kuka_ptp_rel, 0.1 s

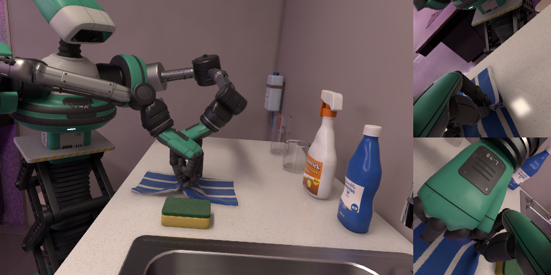R joints 112 20 -106 90 -97 46 -145, 545 78 37, -1 0 -100, 73 68 -1, 0, tips 16 39 125, 25 50 126, 6 50 125, -10 40 58, -21 40 52. L joints -64 143 64 81 143 -85 -105, 475 140 37, 0 0 -100, 74 68 0, 0, tips 14 -38 125, 23 -50 125, 6 -50 125, -10 -40 59, -21 -40 53. Torso joints 227. Camera 1009 -329 304, -68 69 -24, 70 71 7

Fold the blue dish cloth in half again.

R: PTP_REL {A1 0.20, A2 -0.14, A3 -0.02, A4 -0.36, A5 0.54, A6 0.05, A7 -0.40}
L: PTP_REL {A1 0.08, A2 -0.02, A3 0.07, A4 -0.21, A5 0.07, A6 -0.31, A7 -0.03}
